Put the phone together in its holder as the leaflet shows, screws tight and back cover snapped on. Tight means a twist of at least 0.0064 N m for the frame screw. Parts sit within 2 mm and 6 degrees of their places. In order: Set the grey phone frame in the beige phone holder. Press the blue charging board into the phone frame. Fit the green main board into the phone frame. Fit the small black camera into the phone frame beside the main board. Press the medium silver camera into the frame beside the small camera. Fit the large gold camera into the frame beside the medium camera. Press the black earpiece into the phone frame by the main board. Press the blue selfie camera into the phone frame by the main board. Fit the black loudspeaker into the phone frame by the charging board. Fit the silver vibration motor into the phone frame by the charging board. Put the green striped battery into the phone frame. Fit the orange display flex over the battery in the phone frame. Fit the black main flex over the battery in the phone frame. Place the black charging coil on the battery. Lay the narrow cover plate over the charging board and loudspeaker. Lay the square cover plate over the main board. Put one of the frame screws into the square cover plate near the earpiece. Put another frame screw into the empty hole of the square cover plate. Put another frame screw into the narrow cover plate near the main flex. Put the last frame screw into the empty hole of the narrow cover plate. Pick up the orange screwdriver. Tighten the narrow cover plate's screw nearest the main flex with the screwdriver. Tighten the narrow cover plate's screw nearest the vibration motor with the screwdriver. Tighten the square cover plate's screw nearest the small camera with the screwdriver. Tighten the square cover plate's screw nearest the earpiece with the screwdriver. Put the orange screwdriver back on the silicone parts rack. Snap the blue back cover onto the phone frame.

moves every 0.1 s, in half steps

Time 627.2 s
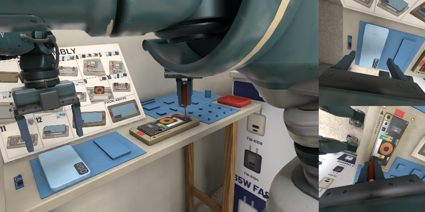C518 R519549402499600500407500537015e576510447 L440552354499600501579500561092e437490279

R502502501498526499500
R500504500500526497500
R500504500501524498500
R500502500501524498500
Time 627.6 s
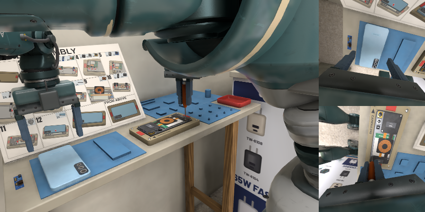C518 R519549402500600500415500553015e575511447 L440552354498600501579500561092e437490279

R502502501500518500500
hold
hold
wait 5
R500500500
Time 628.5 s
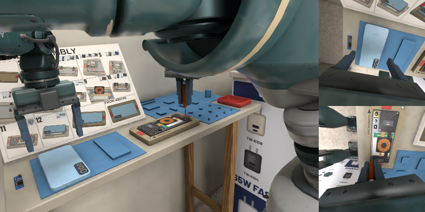C518 R519549402499600499419500558015e576512447 L440552354499600501579500561092e437490279

Re498484503
R500498500
R500496500500494500500e498476506
R500496500500458500500
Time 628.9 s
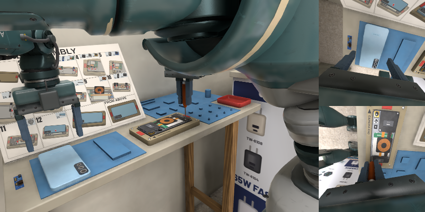C518 R519549402500600500418500558015e575508447 L440552355498600501579500561092e437490279

R501496498500416500500
R501498498500396500500
R500498500500394500500
R499500502500392500500
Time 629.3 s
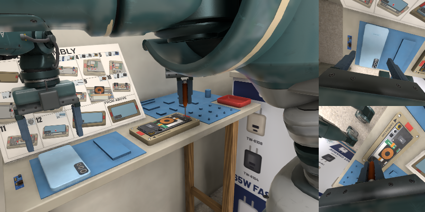C518 R519548402500600500400500492015e575505448 L440552355498600501579500561092e437490279

R499500502500392500500
R500500500500392500500
R500500500500392500500
R500500500500392500500
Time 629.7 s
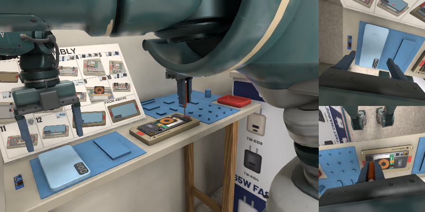C518 R518548402501600500435500424015e575503449 L440552355498600501579500561092e437490279

R499500502500392500500
R499500502500392500500
R500500500500392500500
R500500500500394500500
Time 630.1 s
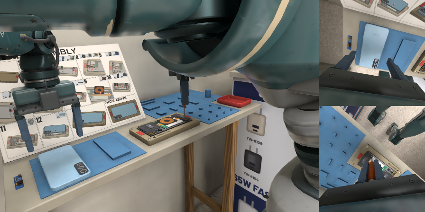C518 R517548402501600500509500400015e575500449 L440552355498600501579500561092e437490279

R500500500500392500500
R500500500500392500500
R500500500500392500500
R498500499500392500500
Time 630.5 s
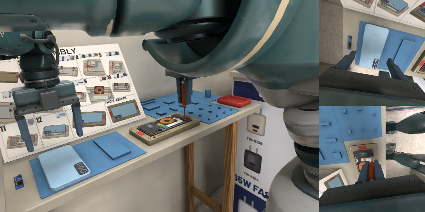C518 R516548401500600501577501436015e575498449 L440552355499600501579500561092e437490279

R500500497500392500500
R501498498500392500500
R500498500500394500500
R499500502498392499500
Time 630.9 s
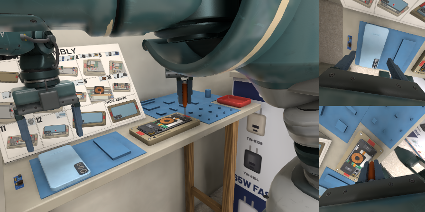C518 R517548400499600501600501510015e575497450 L440552355498600501579500561092e437490279

R500500500498392499500
R500500500500392500500
R502500501500400500500
R500502503500436500500
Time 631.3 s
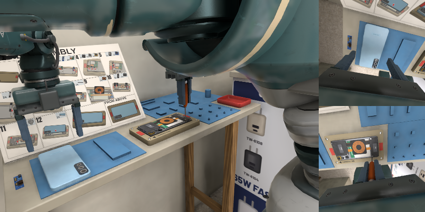C518 R518548400499600500571500570015e575496450 L440552355498600501579500561092e437490279

R499502504500476500500
hold
R499500502
R500500500500500500500
R500500500
hold
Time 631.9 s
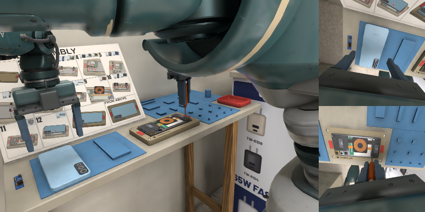C518 R518549400500600500556500583015e576495450 L440552355498600501579500561092e437490279

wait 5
R500502500
hold
hold
R502502501
hold
hold
R500500500
hold
hold
hold
hold
R500502500
hold
hold
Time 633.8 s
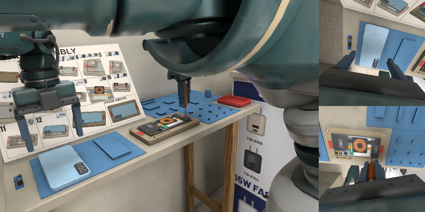C518 R518549401500600500556500583015e576496450 L440552355498600501579500561092e437490279

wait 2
R502500501
hold
R499500502
hold
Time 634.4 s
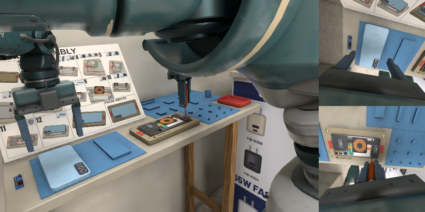C518 R518549401500600500556501583015e576496450 L440552355498600501579500561092e437490279

hold
R500502500
R498502499
hold
hold
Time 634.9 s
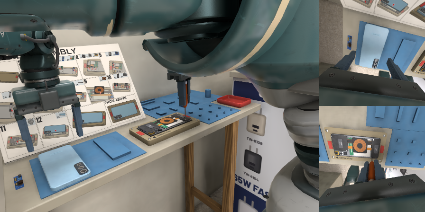C518 R518549401500600500556500583015e575496450 L440552355498600501579501561092e437490279

hold
R501500498
hold
R501502498
hold
R502502501
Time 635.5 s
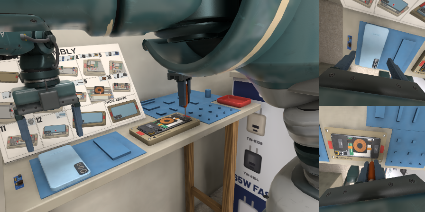C518 R518549401499600500556500583015e576496450 L440552355498600501579500561092e437490279

hold
hold
hold
R500500503
R499500502
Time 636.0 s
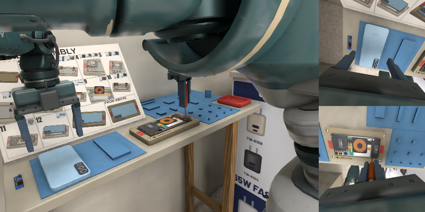C518 R518549401499600500556501583015e576496450 L440552354499600501579500561092e437490279

hold
hold
hold
R500502500
hold
hold
hold
R500500500
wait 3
R500502500
hold
hold
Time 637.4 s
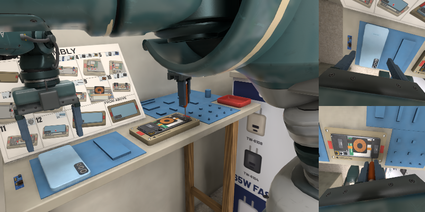C518 R518549401500600500556500583015e576496450 L440552355498600501579500561092e437490279

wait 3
R500502500500504500500
R500504500500512500500
R500502500500520500500
R500502500500522500500
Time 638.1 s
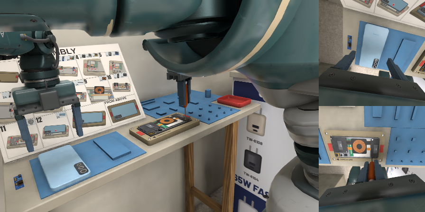C518 R518549401500600500563500578015e576496450 L440552354498600501579500561092e437490279

R500504500500522500500
R500504500500522500500
R500502500500522500500
R500502500500522500500
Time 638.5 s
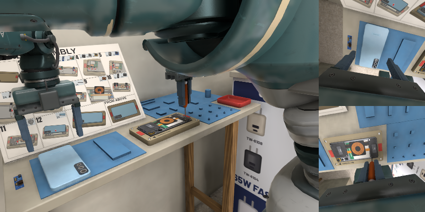C518 R518549401500600500574500567015e576496450 L440552354498600501579500561092e437490279

R500502500500522500500
R500504500500522500500
R500504500500522500500
R500502500500522500500
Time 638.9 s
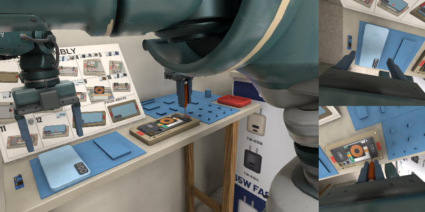C518 R518549401500600500584500554015e576497450 L440552354498600501579500561092e437490279

R500502500500522500500
R500504500499522502500
R500504500499522502500
R500502500500522500500
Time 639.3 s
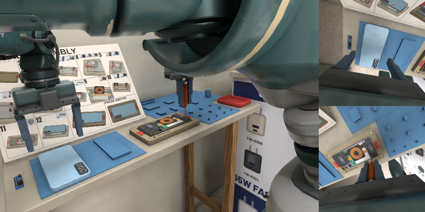C518 R518549401500600500592500540015e576497450 L440552355498600501579501561092e437490279

R500502500500522500500
R500504500500522500500
R500504500500522500500
R500502500500522500500
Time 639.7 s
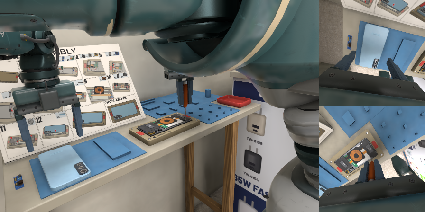C518 R518549401500600500597500525015e576497450 L440552354498600501579501561092e437490279

R500502500500522500500
R500502500500522500500
R500504500500520500500
R500502500500520500500
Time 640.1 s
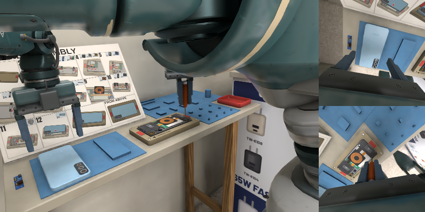C518 R517549401500600500600500510015e576498450 L440552354498600501579500561092e437490279

R500502500500522500500
R500502500500522500500
R500504500500522500500
R500502500500522500500
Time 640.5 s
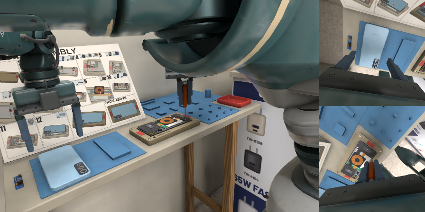C518 R517549401500600500600500496015e576498450 L440552355498600501579500561092e437490279

R500502500500522500500
R500502500500522500500
R500504500500522500500
R500502500500522500500
